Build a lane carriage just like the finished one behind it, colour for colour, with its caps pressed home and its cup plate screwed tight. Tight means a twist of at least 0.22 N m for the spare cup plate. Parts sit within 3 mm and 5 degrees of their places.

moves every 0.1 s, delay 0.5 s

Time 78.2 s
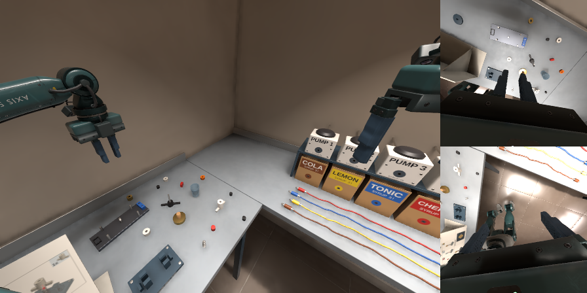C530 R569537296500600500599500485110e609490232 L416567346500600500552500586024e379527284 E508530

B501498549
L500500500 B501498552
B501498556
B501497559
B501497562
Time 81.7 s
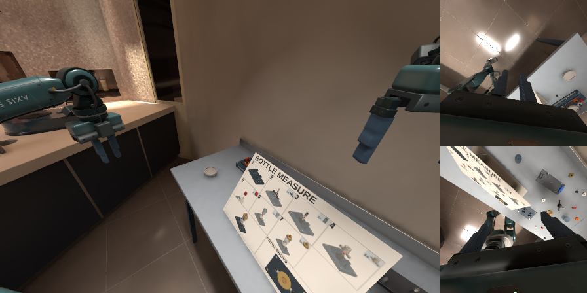C530 R569536296500600500599500485110e609490231 L416567346500600500552500586024e380527286 E508530

B501498546
B500498541
B500499537
B500499533
B501499529
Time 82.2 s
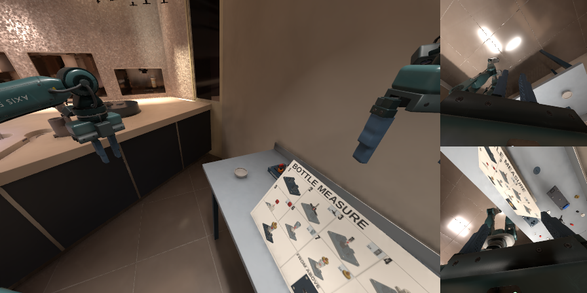C530 R569536296500600500599500485110e609490231 L416567346500600500552500586024e380527285 E508530

B501499524
B500499519
B500499515
B500500510
B500500506
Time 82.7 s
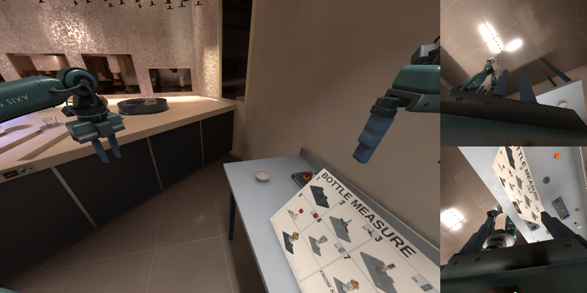C530 R569536296500600500599500485110e609490232 L416567346500600500552500586024e379527284 E508530

hold
hold
hold
hold
hold
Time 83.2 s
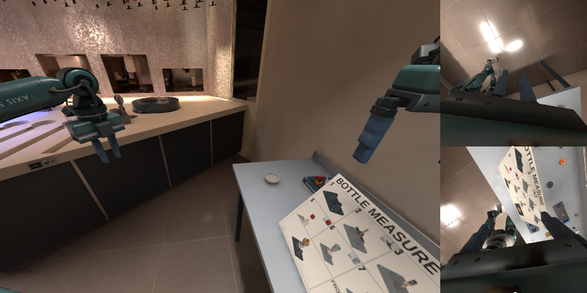C530 R569536296500600500599500485110e609490233 L416567346500600500552500586024e379527283 E508530

hold
R502500500500501500500
R505499500501502500500
R508497500502503500500
R512496500502505500500e502500491
R516496500502507501500e502500488
R519496500503508501500e503503487
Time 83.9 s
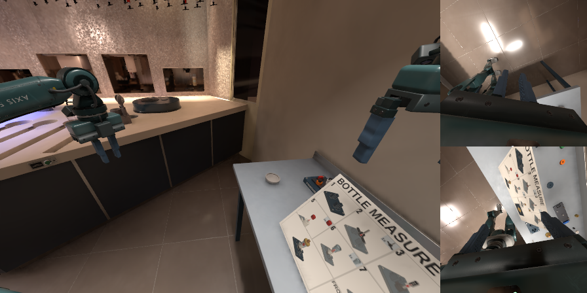C530 R569536296500600500599500485110e609490233 L416567346500600500552500586024e379527283 E508530

R522495499503509501500e504505485
R525494498504510502500e505505483
R528495497504512502500e507506481
R531496495504513503500e507508480
R533497494504513503500e507511478
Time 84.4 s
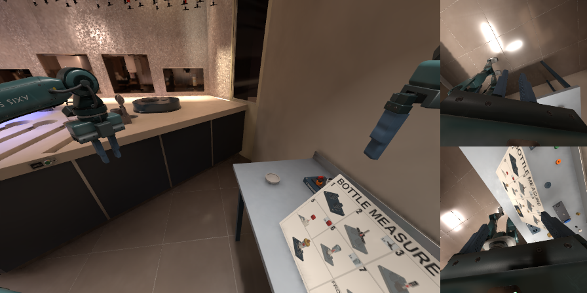C530 R574535296499600503597502477110e610491230 L416567346500600500552500586024e379527283 E508530

R535498492504514504500e507513478
R536500491504515505500e508515478
R537503490504515505500e509517478
R537506489504515506500e509519479
R537509488503514507500e509521480
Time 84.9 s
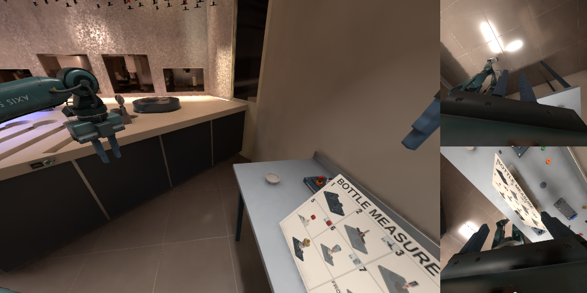C530 R587533295497599510591507460110e613495220 L416567346500600500552500586024e379527283 E508530

R536513488503514507500e509524482
R533517489502514508500e509526484
R531521490501513509500
R528525492501512509500e509528490
R524528494500511509500e509528494
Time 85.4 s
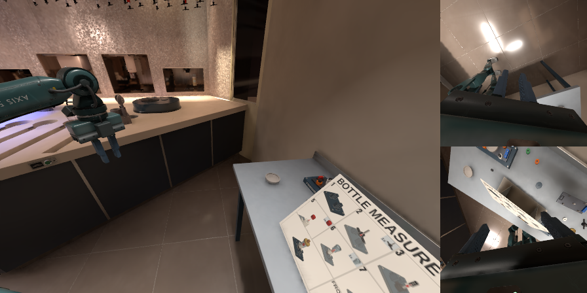C530 R609533290490597521573522436110e618504207 L416567346500600500552500586024e379527283 E508530

R520530497499509509500e509529498
R516532501499508509500e509528502
R512533504498507508500e509529505
R509533507497506508500e509527510
R505532510496505507500e508524513
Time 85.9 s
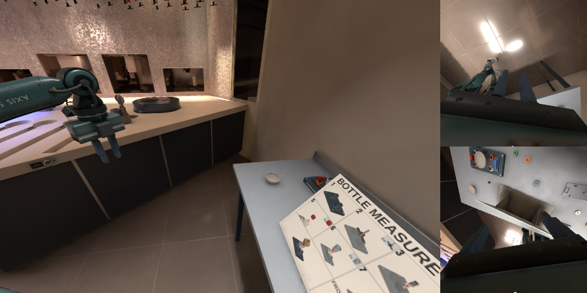C530 R627544284480594529550535421110e623519199 L416567346500600500552500586024e379527283 E508530

R502531513496503506500e507522514
R499528515496502505500e507519517
R497526516495501503500e507515519
R496524517494501501500e506510521
R496520517494500500500e505507521
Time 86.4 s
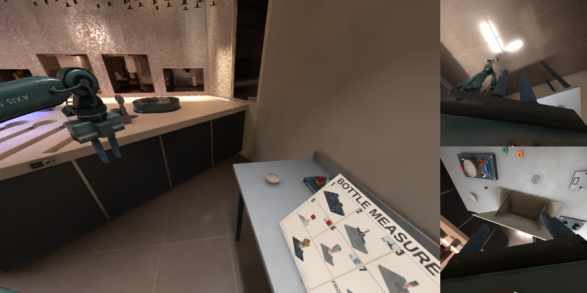C530 R635561285468590531531540414110e628535201 L416567346500600500552500586024e379527283 E508530

R496517517495500499500e503505521
R497514516495500498500e502503520
R498511515494500496500e502500520
R500509514494500495500
R502506512495500494500e500492517 Le501500500
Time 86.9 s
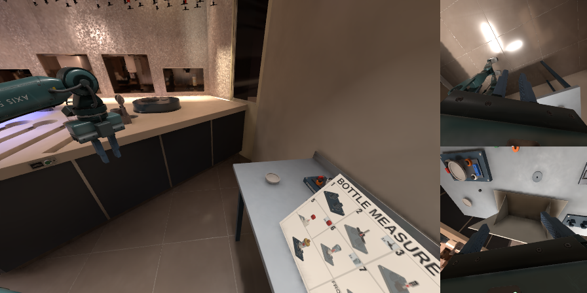C530 R634576294462589524525535409110e632544211 L416567346500600500552500586024e379527283 E508530

R503503511496501493500e500488514 Le501501500
R506499511496502492500e499486516
R509497510494502490500e498483517
R510495507495502491500e498484514
R510496504496502492500e498487510
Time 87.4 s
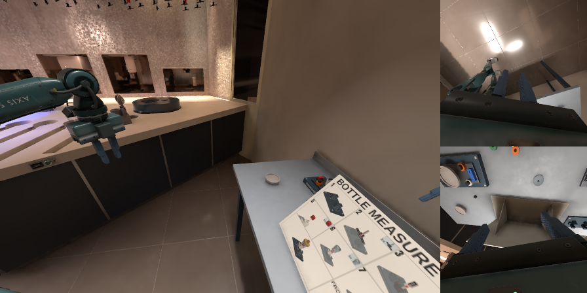C530 R633583302466593515526524407110e633546223 L416567346500600500552500586024e379527283 E508530

R510494503497502493500e498489507
R510493502498502493500e498489505
R510493501498502493500e498489504
R509493501498502494500e498491504
R509494500498503495500e498492503
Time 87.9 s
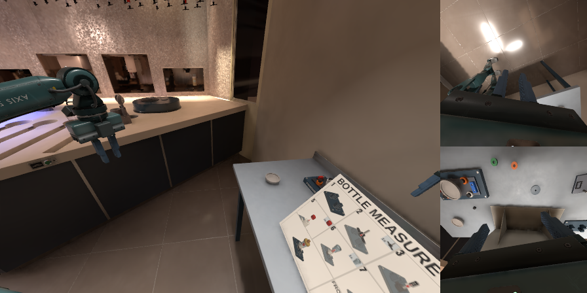C530 R636583308480598506526511404110e633539231 L416567346500600500552500586024e379527283 E508530

R508494499499502495500e498491500
R507495499499501496500
R505496500499501497500
R503498500
R501499500500501499500
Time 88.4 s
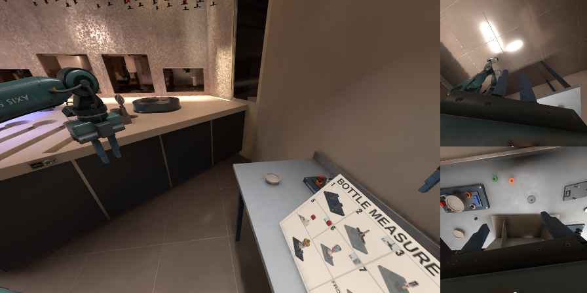C530 R642580309493600502523503403110e632533234 L416567346500600500552500586024e379527283 E508530

hold
hold
R503513500500501500460
R506528499500502500460e503514499
R509541499500503500460e504522499
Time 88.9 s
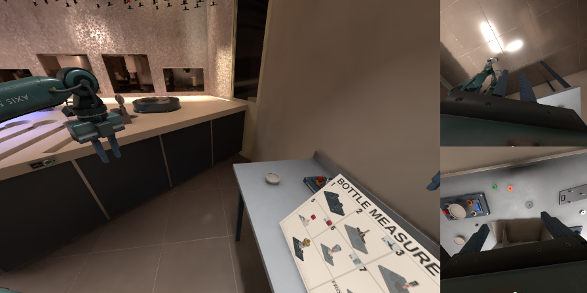C530 R645577308500600500520500402110e631530235 L416567346500600500552500586024e379527283 E508530

R511548499500504500460e503521500
R511551499500504500460e502517503
R510551499500504500464
R510551499501504499500
R510551499501504499500
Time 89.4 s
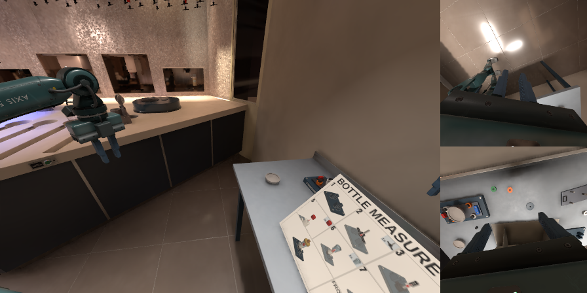C530 R647583308500600500518500402095e632533235 L416567346500600500552500586024e379527283 E508530

R510551499500504500500
R509549500500504500500
R507542500501504499500
R505533500501503499500
R503521500
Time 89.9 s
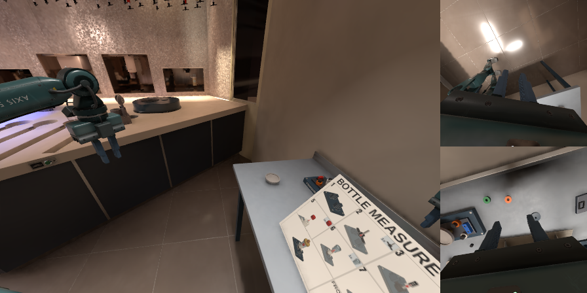C530 R652611308500600500510500401050e632542237 L416567346500600500552500586024e379527283 E508530

R501512500
R500506500
R500502500
R500501500
hold
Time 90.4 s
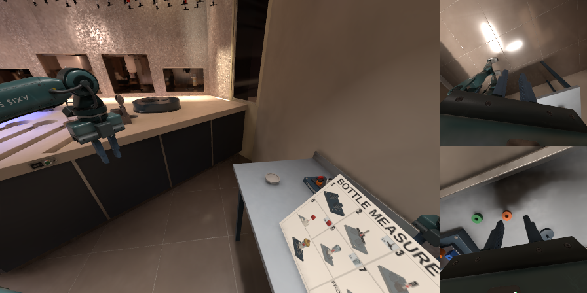C530 R656637308500600500503500400041e631549245 L416567346500600500552500586024e379527283 E508530

hold
hold
hold
R499502504500507500500
R499504507500514500500
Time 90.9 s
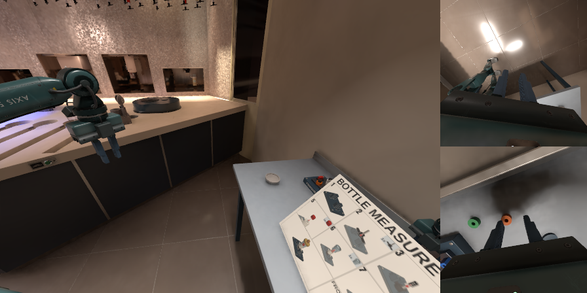C530 R657640308500600500502500400041e630550246 L416567346500600500552500586024e379527283 E508530

R498505509500516500500
R499505508500516500500
R499507506500515500500
R499509504500512500500
R500511503501507499500
R500511501
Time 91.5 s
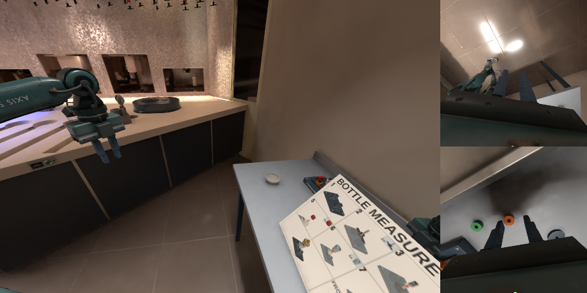C530 R656641310500600500489500401041e630551248 L416567346500600500552500586024e379527283 E508530

R500507500500500500500
hold
hold
R500500500500500500474
hold
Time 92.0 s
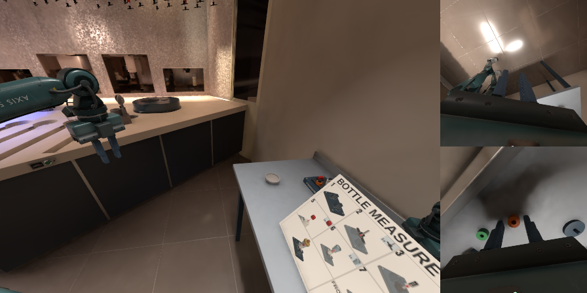C530 R656646313500600500468500405041e628553253 L416567346500600500552500586024e379527283 E508530

hold
hold
hold
hold
hold
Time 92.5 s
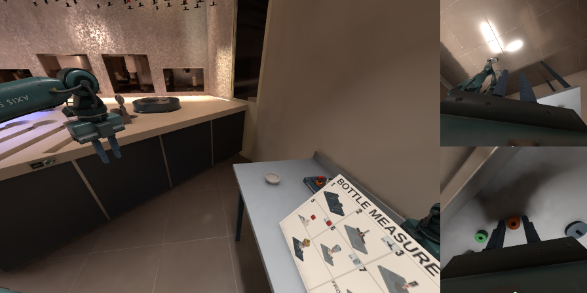C530 R656648313500600500468500405032e628555254 L416567346500600500552500586024e379527283 E508530

hold
R500486499500501500500
R499472496500503500500
R495469480500510500500
R490474463500516501500
R488482453500519501500
R487490449500519501500
R486496447500519501500
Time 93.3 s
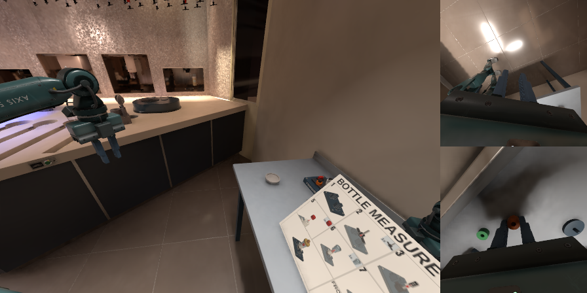C530 R655643312500600500467500406024e628553252 L416567346500600500552500586024e379527283 E508530

R486498447499519500500
R486499446499519500500
R486499447500519501500
R487499447500519501500e481507447
R487499447499519500500e477506449
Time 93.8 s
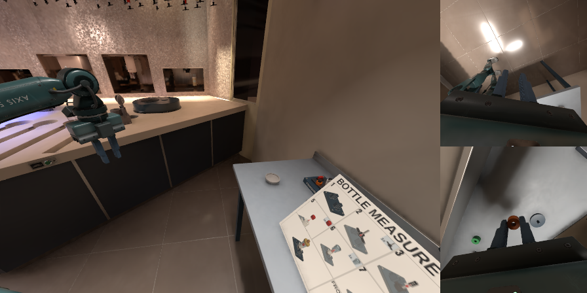C530 R650632290500600501439501420024e633548225 L416567346500600500552500586024e379527283 E508530

R486500447499518500500e473502451
R487501448500518500500e470500455
R489503454500516500500e471498462
R490504464500512501500e476499473
R494505477499507501500
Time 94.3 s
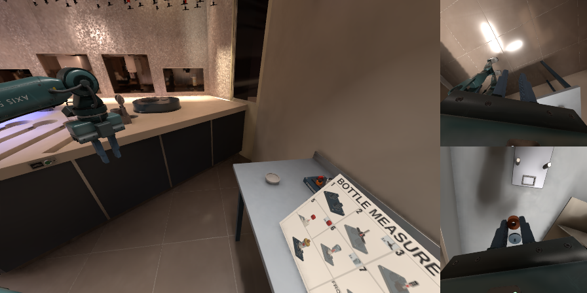C530 R642631260500600501415500448024e626551194 L416567346500600500552500586024e379527283 E508530

R497504487499503500500
R499503494
R499502498
hold
R500501500
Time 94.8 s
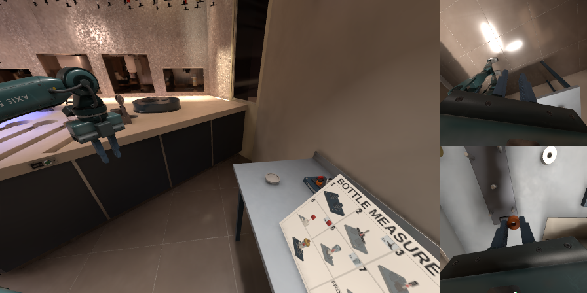C530 R636633236500600501403500474024e611551171 L416567346500600500552500586024e379527283 E508530

hold
hold
hold
R502504500
R503508500
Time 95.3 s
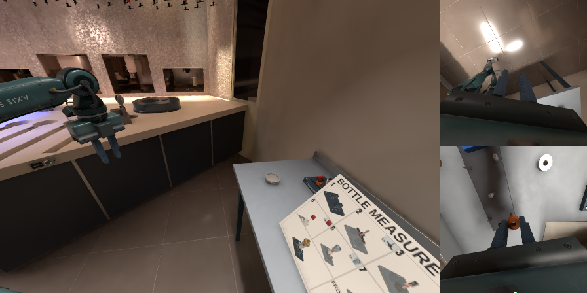C530 R636634234500600500403500476024e609551169 L416567346500600500552500586024e379527283 E508530

R503508501
R503507501
R502505500
R501503500
R500504500
R500505500
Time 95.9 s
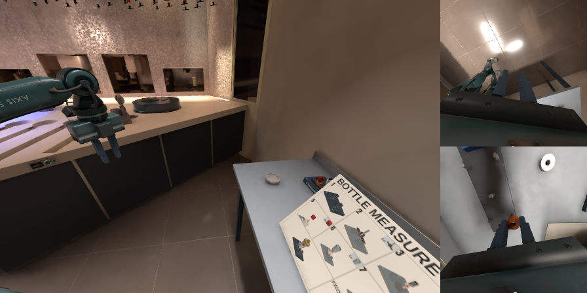C530 R636635234500600500403500476024e609551170 L416567346500600500552500586024e379527283 E508530

R500508500
R500511500e501505501
R500512500
R500511500
R500506500
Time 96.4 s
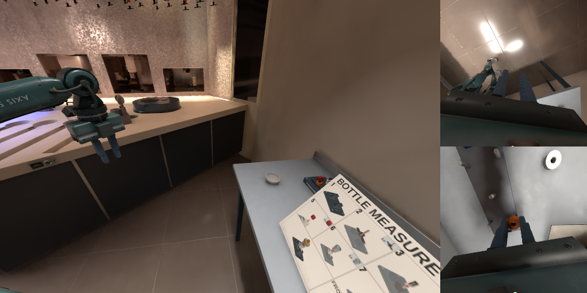C530 R637639234500600500403500476024e611552171 L416567346500600500552500586024e379527283 E508530

hold
hold
R500503499500500500510
hold
hold
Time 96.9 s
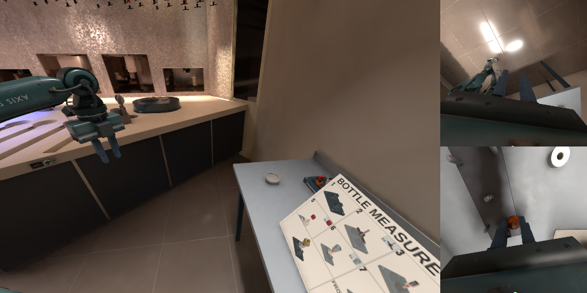C530 R637644234500600500403500476024e612553172 L416567346500600500552500586024e379527283 E508530

R500499501
R500497501
R500488500
R499478502
R495471512e498496497
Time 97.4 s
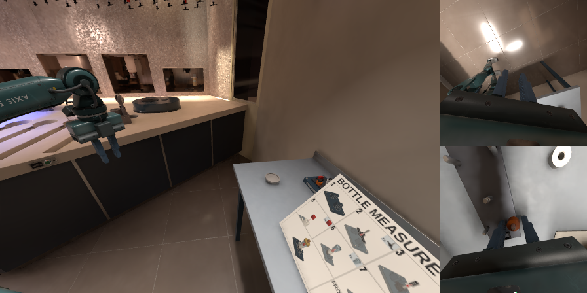C530 R637645234500600500403500476034e612553173 L416567346500600500552500586024e379527283 E508530

R491469523e504500504
R487475533e513501515
R484482540e520501524
R484486542e522501528
R484488541501500500500e521501531
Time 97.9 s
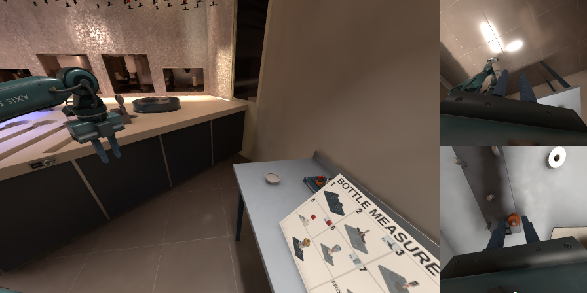C530 R637639234500600500403500476034e611551171 L416567346500600500552500586024e379527283 E508530

R487490533e516501525
R491493523
R495496511
R499499503
hold
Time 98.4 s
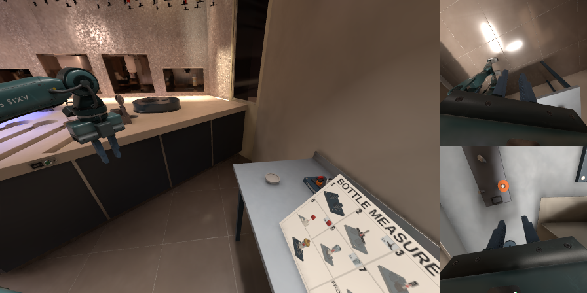C530 R630627252500600500403500476034e618552180 L416567346500600500552500586024e379527283 E508530

hold
B500500499
B498499491
R500500500 B496498476
B493497460
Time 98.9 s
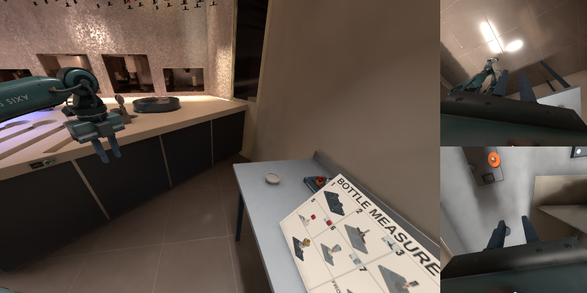C530 R625623263500600500403500476034e624552189 L416567346500600500552500586024e379527283 E508530

B491496447
B489496438
B489496435
B489495436
B490495441
B491496450
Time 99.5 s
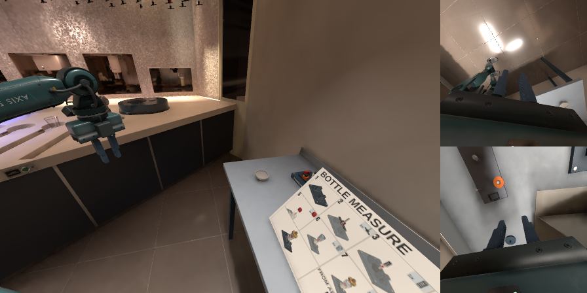C530 R626623263500600500403500476034e624552192 L416567346500600500552500586024e377527281 E508530

B494498463
B497499480
B499499491
B498498486
B496496471
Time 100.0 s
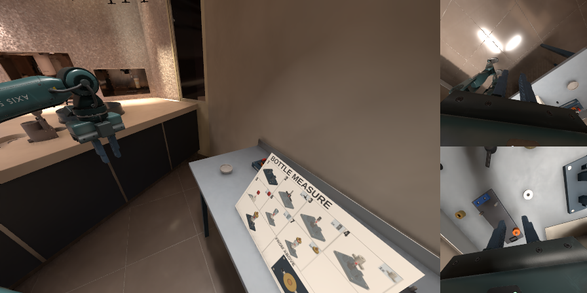C530 R625623263500600501403500476034e624552192 L416567346500600500552500586024e377527281 E508530

B494494455
B492492443
B491491435
B491491434
B492492437
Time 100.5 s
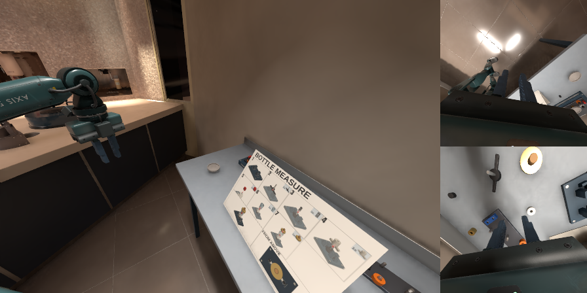C530 R626623263500600500403500476034e624552190 L416567346500600500552500586024e378527282 E508530

B493493444
B494494455
B496496470
B498498486
hold
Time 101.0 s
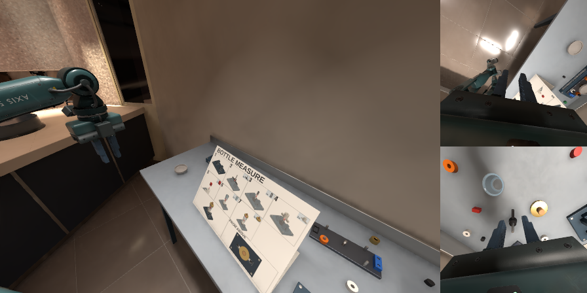C530 R625623263500600500403500476034e624552193 L416567346500600500552500586024e377527281 E508530

hold
hold
hold
hold
E486503
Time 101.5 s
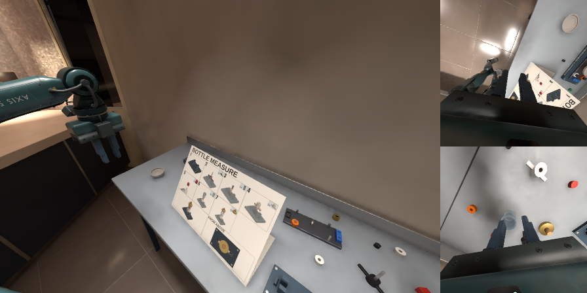C530 R625623263500600501403500476034e624552189 L416567346500600500552500586024e379527283 E508530

E459510
E425519
E396526
E381530
E384529
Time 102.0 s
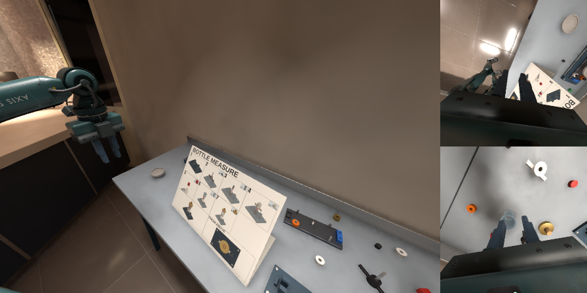C530 R625623263500600500403500476034e624552189 L416567346500600500552500586024e379527283 E508530

E404524
E438516
hold
hold
hold
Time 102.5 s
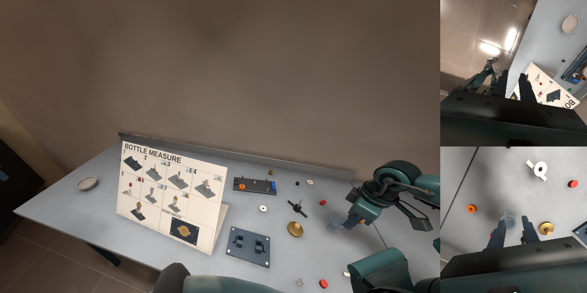C536 R602621311500600500420500439034e630550242 L376565304500600500514500599024e367525232 E485536

hold
hold
hold
R509503509500500500507
R520506520
